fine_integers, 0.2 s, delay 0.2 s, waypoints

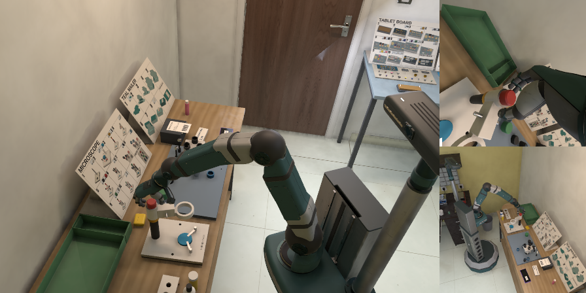R 469 -366 231, -18 -19 -96, 93 -36 -10, 51, tips 15 11 125, 24 77 126, 7 76 126. Base. Camera 571 572 1321, -27 -70 -66, -94 33 4
46915,-36575,23094,25138,17460,-4006,5050,1503,1109,12476,2368,7733,12580,668,7586,12557,0,0,0

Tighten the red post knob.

46976,-36558,23154,25239,17393,-3904,3484,1505,1985,12465,2369,6866,12582,667,6758,12562,-4,0,5
